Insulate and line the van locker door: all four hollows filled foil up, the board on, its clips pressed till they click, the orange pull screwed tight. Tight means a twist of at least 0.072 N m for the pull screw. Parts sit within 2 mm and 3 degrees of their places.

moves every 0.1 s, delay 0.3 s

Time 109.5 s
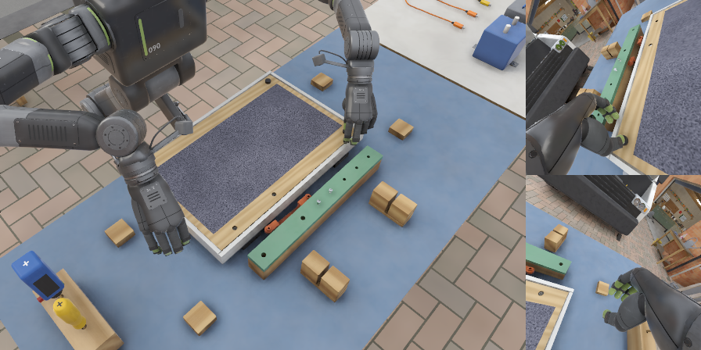C553 R457682353500600500551500414030t515525624i521569625m504570625r487570621l472572609e365628379 L557708442500600499501501600030t515476625i523431625m506431625r490460566l478461560e548660542

L480475474499510498500
L469484461500514497500e501496459
L463494454500517496500e498498451
L460500450499519496500e494500446
L459501447499519496500e489502442
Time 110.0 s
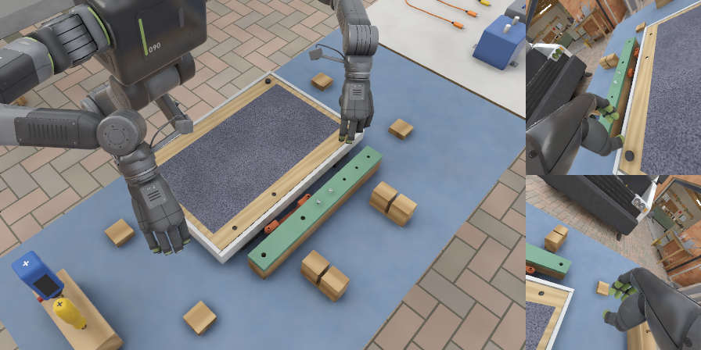C553 R457682353500600500551500414030t515525624i521569625m504570625r487570621l472572609e365628379 L549699432502600499514501599030t515476625i523431625m506431625r490460566l478461560e549658532

L460501448498519496500e485502443
L458501450498519497500
L459502454497518497500
L459502455497518497500
L462501457497518497500
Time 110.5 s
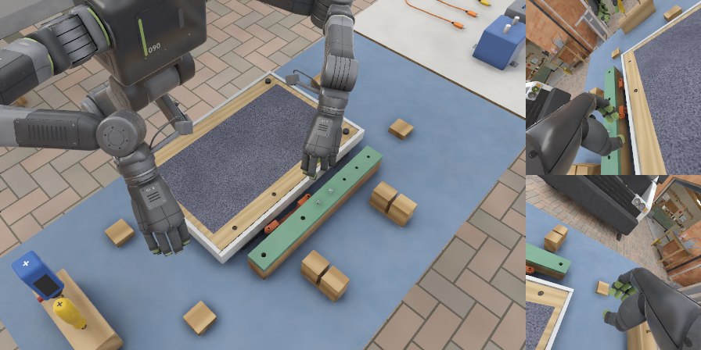C553 R457682353500600501551500414030t515525624i521569625m504570625r487570621l472572609e365628379 L525700400508600495551500586030t515476625i523431625m506431625r490460566l478461560e542658501

L465499460497516497500
L472499469497512498500e470495465
L481499478498509498500
L491499488
L497499496499502500500
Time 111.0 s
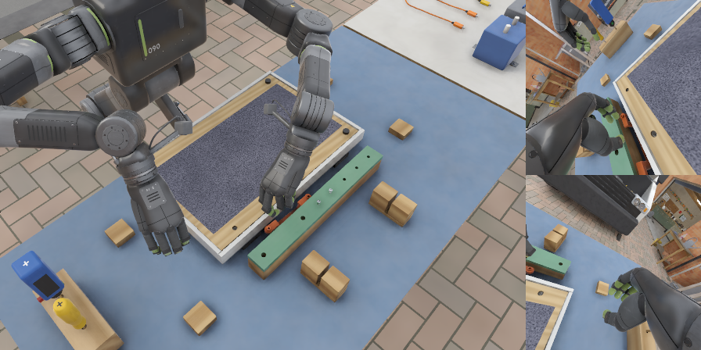C553 R457682353500600500551500414030t515525624i521569625m504570625r487570621l472572609e365628379 L507701377511599488574500568030t515476625i523431625m506431625r490460566l478461560e525658477

L501499501
hold
hold
Lt500502500i500497501m500501499
Lt499511502i498486503m499513491
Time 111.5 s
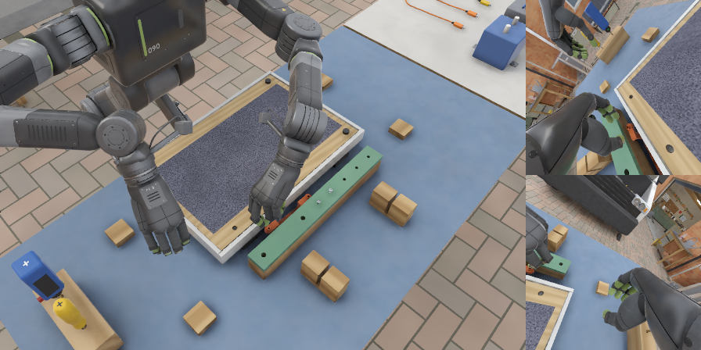C553 R457682353500600500551500414030t515525624i521569625m504570625r487570621l472572609e365628379 L506701375511599487576500565030t515476625i523431625m506431625r490460566l478461560e521658473

Lt499524501i496476501m499521475
Lt500530499i494472498m500523458
Lt501525497i494478496m502511462
Lm501503477
Lm500500492
hold
